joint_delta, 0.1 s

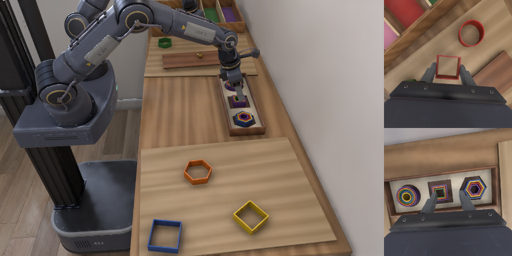R joints -16 55 -6 68 -25 47 27, 658 -100 79, 31 -1 -95, -3 -100 0, 55. L joints -7 36 -36 89 -9 37 31, 535 416 82, 21 21 -95, 72 -69 0, 56. Torso joints 530. Base. Camera 435 -1019 750, 4 74 -67, 100 -6 -1

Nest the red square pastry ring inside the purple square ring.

R530466480532505489509525 L443508505513486502520495 B500500500
